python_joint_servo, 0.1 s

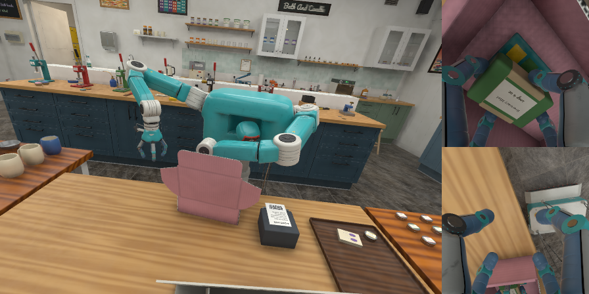R joints 106 98 -115 136 -85 67 106, 310 -369 956, 0 0 -100, -59 81 1, 66, tips 0 -40 123, 39 0 123, 0 40 123, -40 0 123. L joints 84 3 -81 78 -99 81 -85, 361 -100 853, 0 0 -100, -100 -6 0, 51, tips 0 28 122, 46 0 123, 0 -36 123, -42 0 123. Torso joints 441. Base. Camera 1019 99 1387, -89 -20 -41, -26 96 9
right.servo_j([1.845, 1.713, -1.999, 2.367, -1.484, 1.173, 1.850])
right.gripper.move(0.066)
right.move_thumb(0.000, -0.040, 0.123)
right.move_index(0.039, 0.000, 0.123)
right.move_middle(0.000, 0.040, 0.123)
right.move_ring(-0.040, 0.000, 0.123)
left.servo_j([1.473, 0.053, -1.418, 1.360, -1.730, 1.422, -1.488])
left.gripper.move(0.051)
left.move_thumb(0.000, 0.028, 0.122)
left.move_index(0.046, 0.000, 0.123)
left.move_middle(0.000, -0.036, 0.123)
left.move_ring(-0.042, 0.000, 0.123)
torso.move(0.441)
base.move(0.000, 0.000, 0.000)

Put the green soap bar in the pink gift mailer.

right.move_thumb(0.000, -0.039, 0.123)
right.move_middle(0.000, 0.039, 0.123)
right.move_ring(-0.039, 0.000, 0.123)
left.servo_j([1.460, 0.048, -1.432, 1.354, -1.742, 1.407, -1.488])
left.gripper.move(0.037)
left.move_thumb(0.000, 0.021, 0.120)
left.move_index(0.027, 0.004, 0.120)
left.move_middle(0.000, -0.020, 0.119)
left.move_ring(-0.024, 0.004, 0.120)
